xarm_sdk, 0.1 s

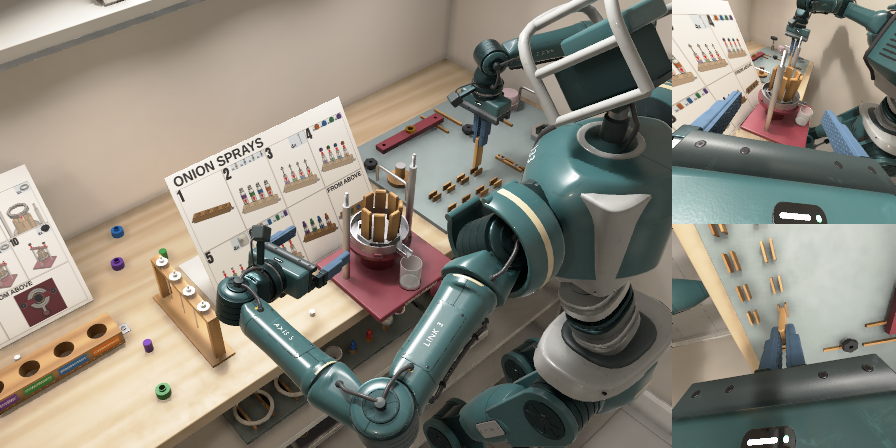R 432 -202 113, 0 0 -100, 100 0 0, 7. L 327 362 203, 25 -95 -21, -97 -25 0, 109. Base. Camera -398 887 1057, 58 -46 -67, -64 -77 -3
right.set_servo_cartesian([432.0, -201.6, 113.1, -180.0, 0.2, 89.8])
right.set_gripper_position(53)
left.set_servo_cartesian([326.8, 362.3, 203.1, 180.0, -78.1, -75.4])
left.set_gripper_position(839)
base.move(0.0, 0.0, 0.0)

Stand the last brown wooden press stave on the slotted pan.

right.set_servo_cartesian([432.0, -199.4, 149.0, -180.6, 0.2, 92.2])
right.set_gripper_position(32)
left.set_servo_cartesian([326.7, 362.6, 203.0, 180.0, -78.1, -75.4])
base.move(-0.1, 0.0, 0.0)
